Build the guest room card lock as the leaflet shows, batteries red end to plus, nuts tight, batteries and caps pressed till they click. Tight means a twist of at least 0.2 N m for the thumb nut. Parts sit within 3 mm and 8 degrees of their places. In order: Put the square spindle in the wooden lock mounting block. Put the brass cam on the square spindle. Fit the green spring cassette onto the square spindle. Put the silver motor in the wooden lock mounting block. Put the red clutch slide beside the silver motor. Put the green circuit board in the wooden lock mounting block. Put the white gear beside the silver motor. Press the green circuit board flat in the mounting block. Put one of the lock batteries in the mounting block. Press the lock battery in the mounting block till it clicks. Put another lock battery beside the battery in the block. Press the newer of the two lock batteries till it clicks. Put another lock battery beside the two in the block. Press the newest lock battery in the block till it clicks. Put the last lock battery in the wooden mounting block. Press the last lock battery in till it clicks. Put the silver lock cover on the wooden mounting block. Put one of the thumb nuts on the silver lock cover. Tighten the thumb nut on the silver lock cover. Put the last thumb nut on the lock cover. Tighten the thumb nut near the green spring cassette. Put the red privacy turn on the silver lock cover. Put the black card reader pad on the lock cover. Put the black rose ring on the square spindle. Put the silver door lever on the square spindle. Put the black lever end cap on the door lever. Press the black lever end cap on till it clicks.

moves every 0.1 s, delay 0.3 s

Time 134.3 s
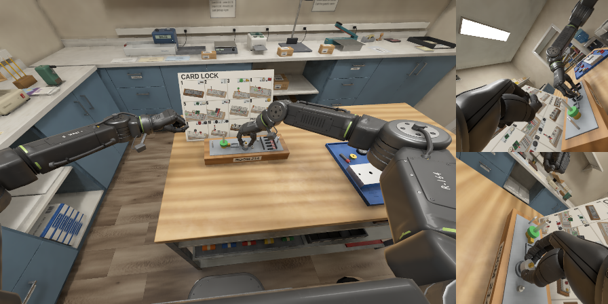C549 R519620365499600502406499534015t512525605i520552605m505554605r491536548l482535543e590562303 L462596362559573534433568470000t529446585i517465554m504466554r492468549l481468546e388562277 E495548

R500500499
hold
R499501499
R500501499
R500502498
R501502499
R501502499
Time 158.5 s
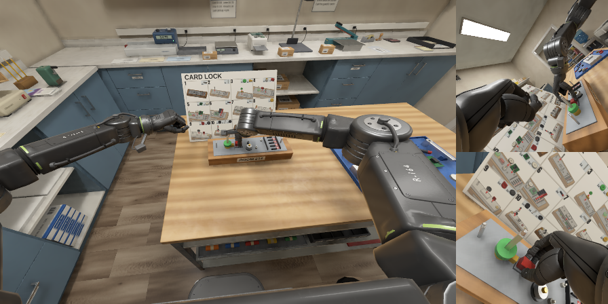C549 R512622369499600498496502600012t513527605i521550605m506551605r492536547l482535543e579562309 L462596362559573534433568470000t529446585i517465554m504466554r492468549l481468546e388563277 E495548

R501498499
R501497499
R501497499
R501496499
hold
hold
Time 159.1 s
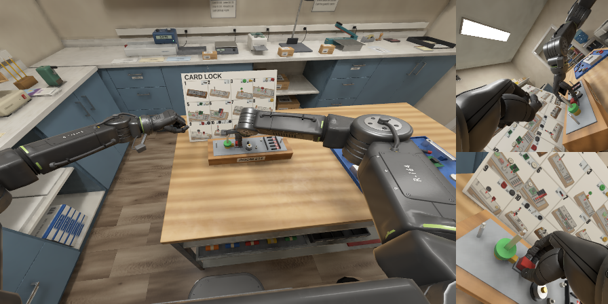C549 R512621369499600498496502600012t513527605i521551605m506551605r492536547l482535543e579562309 L462596362559573534433568470000t529446585i517465554m504466554r492468549l481468546e388563277 E495548

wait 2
R500500499
R500501498
R500502498
R501503498
R501503498e498499501
R501502498
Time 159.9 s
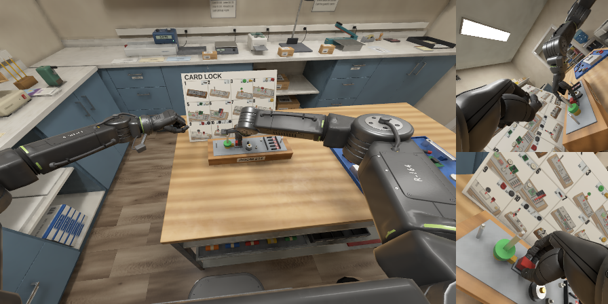C549 R512621369499600498496502600012t513527605i521551605m506551605r492536547l482535543e579562309 L462596362559573534433568470000t529446585i517465554m504466554r492468549l481468546e388563277 E495548

R501501498
R501501498
hold
hold
hold
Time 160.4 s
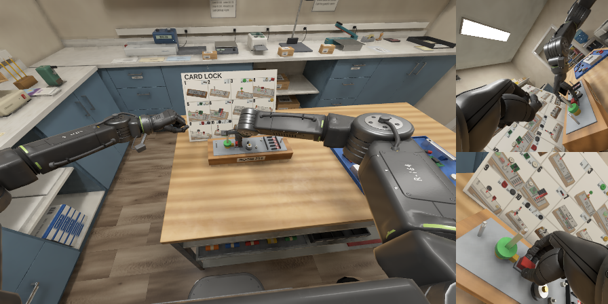C549 R512622369499600498495502600012t513527605i521551605m506552605r492536547l482535543e579561309 L462596362559573534433568470000t529446585i517465554m504466554r492468549l481468546e388562277 E495548

Rt502510497i499495498m499496498
Rt501503499i499498499m500498499
Rt500499500i500501500m500501500
Rt500498500i500501500
Rt500498500i500502500m500502500
Rt500498500i500502500m500502500
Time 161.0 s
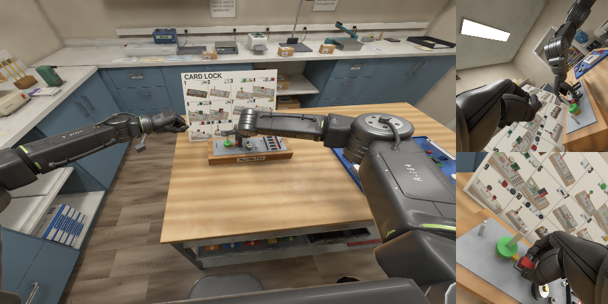C549 R512622369499600498496502600012t513527605i521552605m505552605r492536547l482535543e579561309 L462596362559573534433568470000t529446585i517465554m504466554r492468549l481468546e388562277 E495548

Rt500496500i500504500m500504500
Rm500503500r500500501l500500501
Rr500499504
Rr500497504l500498504
Ri499500500r500498505l500499503
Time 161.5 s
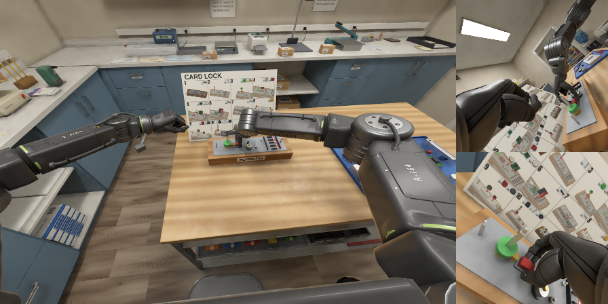C549 R512622369499600498496502600021t512523605i521556605m506556605r492536547l482535543e579561309 L462596362559573534433568470000t529446585i517465554m504466554r492468549l481468546e388563277 E495548

Rr500500503l501498503
Rr500500503l501499503
hold
Rr500500502
Rl500500501
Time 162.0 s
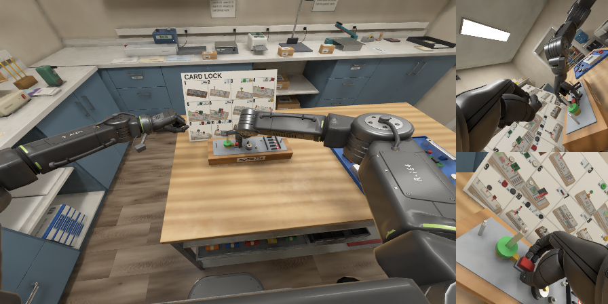C549 R512622369499600498496502600023t512521605i520557605m506557605r492534553l482533547e579561309 L462596362559573534433568470000t529446585i517465554m504466554r492468549l481468546e388563277 E495548

hold
R500495499
R500488499
R500481499
R501477499
R508477498
R519479498
R529481498
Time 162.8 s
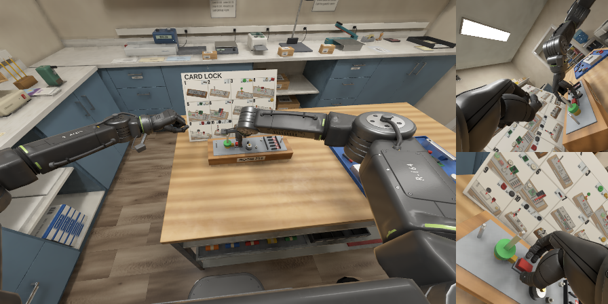C549 R512619369499600498496502600023t512521605i520557605m506557605r492534555l482533550e579560309 L462596362559573534433568470000t529446585i517465554m504466554r492468549l481468546e388562277 E495548

R534482498
R533483498e525490488
R529484498e520490489
R523487498
R518491498
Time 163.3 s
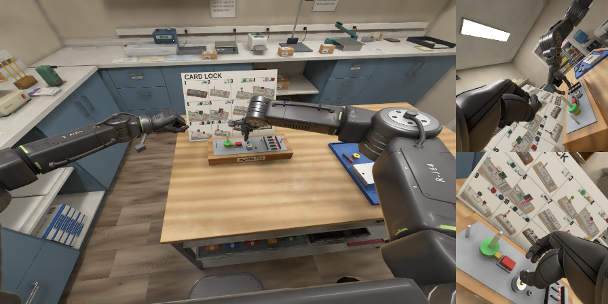C549 R519611369499600498496502600023t512521605i520557605m506557605r492534555l482533550e586557306 L462596362559573534433568470000t529446585i517465554m504466554r492468549l481468546e388562277 E495548

R513493499
R509495499
R505496499
hold
hold
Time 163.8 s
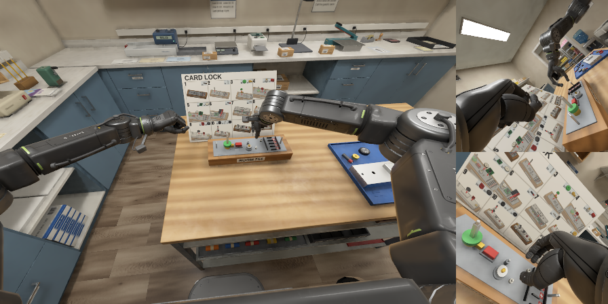C549 R528608368499600498496502600023t512521605i520557605m506557605r492534555l482533550e593555303 L462597362559573534433568470000t529446585i517465554m504466554r492468549l481468546e388563277 E495548

hold
hold
B500495500
B500486500
B500475500
R506500499 B500466500
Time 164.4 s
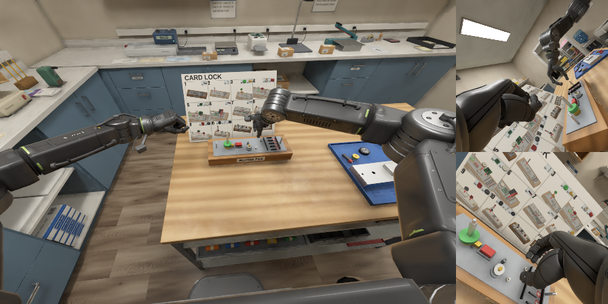C549 R530607368499600498496502600023t512521605i520557605m506557605r492534555l482533550e594554302 L462597362559573534433568470000t529446585i517465554m504466554r492468549l481468546e388563277 E495548

B500457500
B500449501
B499442501
B499436501
B499432500
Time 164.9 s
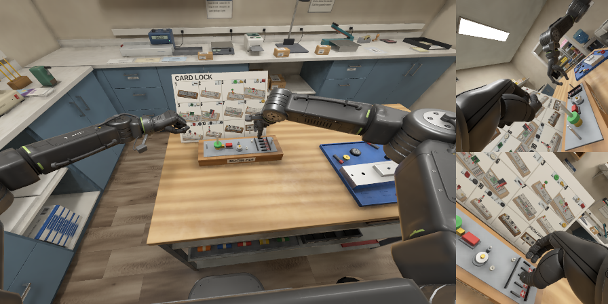C549 R531606368500600498496502600023t512521605i520557605m506557605r492534555l482533550e597554302 L463597362559573534433568470000t529446585i517465554m504466554r492468549l481468546e392563278 E495548

B500430500
B500430500
B500431501
B499434501
B499438500
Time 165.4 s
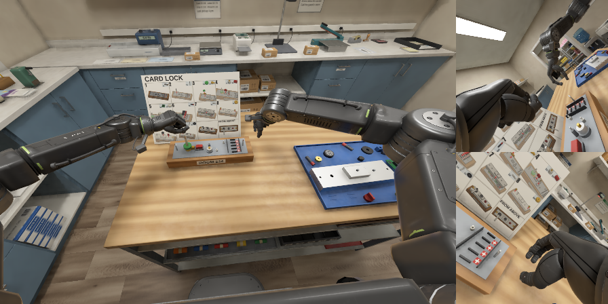C549 R530606368499600498496502600023t512521605i520557605m506557605r492534555l482533550e594554302 L462597362559573534433568470000t529446585i517465554m504466554r492468549l481468546e388563277 E495548

B500444500
B500451500
B500459500
B500468500
B500478500
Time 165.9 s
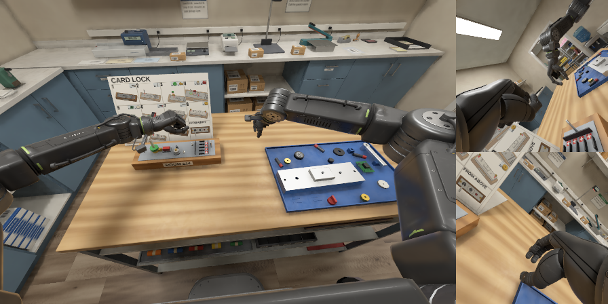C549 R530607368499600498496502600023t512521605i520557605m506557605r492534555l482533550e593554302 L462597362559573534433568470000t529446585i517465554m504466554r492468549l481468546e387563277 E495548

B500488500
hold
hold
hold
hold
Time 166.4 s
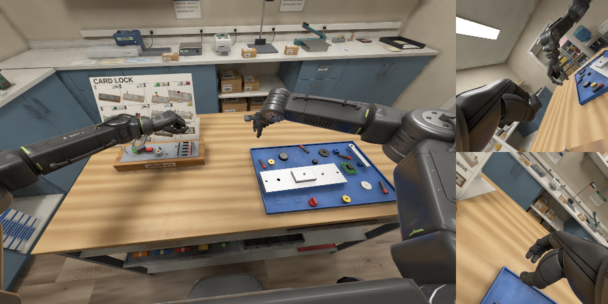C549 R529607368499600498496502600023t512521605i520557605m506557605r492534555l482533550e592554302 L461597362559573534433568470000t529446585i517465554m504466554r492468549l481468546e387563277 E495548

hold
hold
hold
hold
R519502494t500497500i500504500m500503500
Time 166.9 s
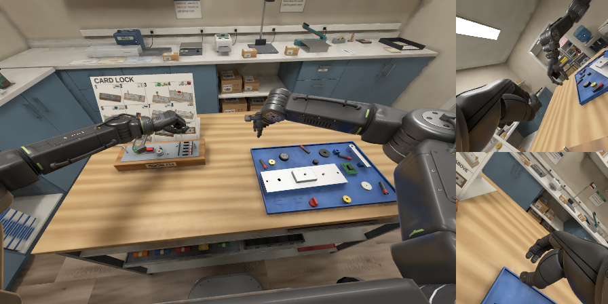C549 R530607368499600498496502600023t512521605i520557605m506557605r492534555l482533550e594554302 L462597362559573534433568470000t529446585i517465554m504466554r492468549l481468546e388563277 E495548

R538505490t500496500m500504500
R553508486500499500500
R558508485
R559508484500499500500
R559508484e535501463
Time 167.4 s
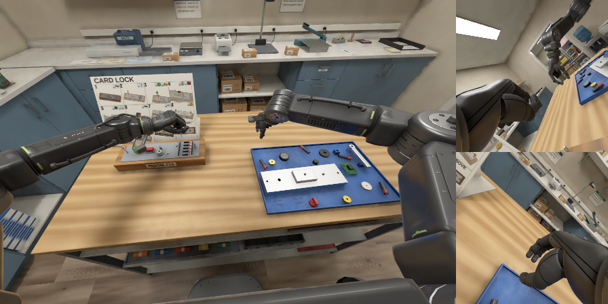C549 R534607367499600498496502600028t512519605i520560605m506560605r492534555l482533550e598555299 L462597362559573534433568470000t529446585i517465554m504466554r492468549l481468546e389563277 E495548

R560508484e532500462
R560508485500499500500e529500462
R559509485e525501463
R558509485501499500500
R558509485
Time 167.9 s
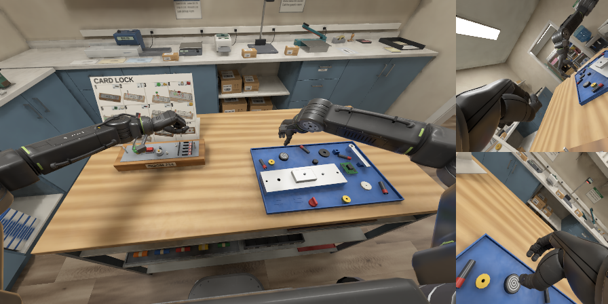C549 R558611361499600498494502600031t512517605i520561605m506561605r492534555l482533550e612556285 L462597362559573534433568470000t529446585i517465554m504466554r492468549l481468546e388563277 E495548

R558508484
R559507484500499499500
R559507484
R558508484
R557509485
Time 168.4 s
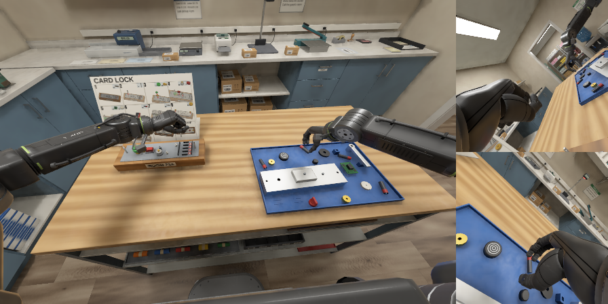C549 R581614356499600499493501600031t512517605i520561605m506561605r492534555l482533550e622557269 L462597362559573534433568470000t529446585i517465554m504466554r492468549l481468546e388563277 E495548

R558509485501499500500
R560507486
R560506486
R555506486
R539509490
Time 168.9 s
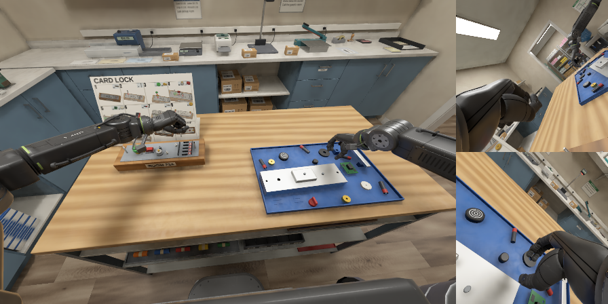C549 R605618350499600499492501600031t512517605i520561605m506561605r492534555l482533550e626557256 L462597362559573534433568470000t529446585i517465554m504466554r492468549l481468546e388563278 E495548

R522513494
R507513498
R501510499
R499508499
R499506499
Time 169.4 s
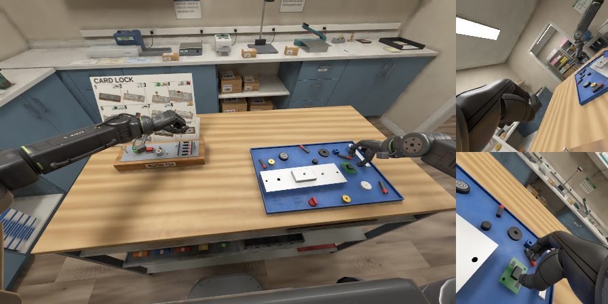C549 R625622346499600500491500600031t512517605i520561605m506561605r492534555l482533550e627557251 L462597362559573534433568470000t529446585i517465554m504466554r492468549l481468546e388563278 E495548

R499504499
hold
hold
hold
hold
